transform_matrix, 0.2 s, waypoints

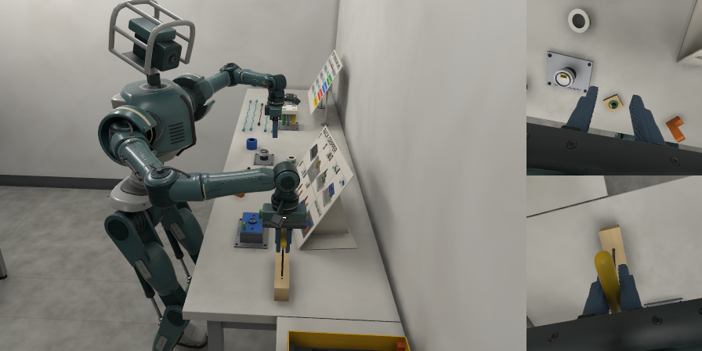R 569 -345 149, 0 -1 -100, -97 -25 0, 13. L 344 379 178, 0 0 -100, 25 -97 0, 42. Base. Camera 793 -1294 851, -25 86 -45, 96 29 2
right matrix: 0.252 -0.968 -0.001 0.569 -0.968 -0.252 -0.006 -0.345 0.005 0.002 -1.000 0.149; gripper: 0.013
left matrix: 0.968 0.251 -0.004 0.344 0.251 -0.968 0.001 0.379 -0.004 -0.002 -1.000 0.178; gripper: 0.042
base: 0.000 0.000 0.000

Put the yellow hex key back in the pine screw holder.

right matrix: 0.251 -0.968 -0.001 0.570 -0.968 -0.251 -0.005 -0.345 0.005 0.002 -1.000 0.145; gripper: 0.000
left matrix: 0.970 0.242 0.005 0.344 0.242 -0.970 0.001 0.379 0.005 0.000 -1.000 0.178
